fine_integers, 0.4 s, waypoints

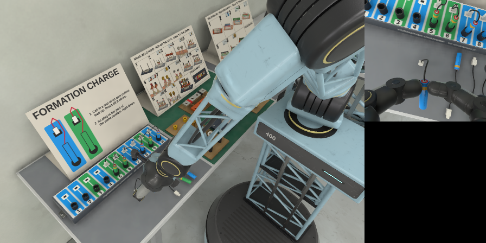R 519 -273 118, 11 -47 -87, -95 -32 6, 6, tips 0 -17 158, 30 101 174, 0 13 160, -30 100 173. Base. Camera 779 184 915, -48 -52 -70, -74 67 1
51901,-27274,11805,22449,-15939,5321,619,0,-1679,15777,3034,10069,17350,0,1270,16008,-3034,9993,17333,0,0,0

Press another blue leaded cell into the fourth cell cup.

56206,-31116,16375,19574,-12829,9013,0,0,-1299,15580,3034,10066,17357,0,860,15806,-3034,10003,17325,19,-1,0
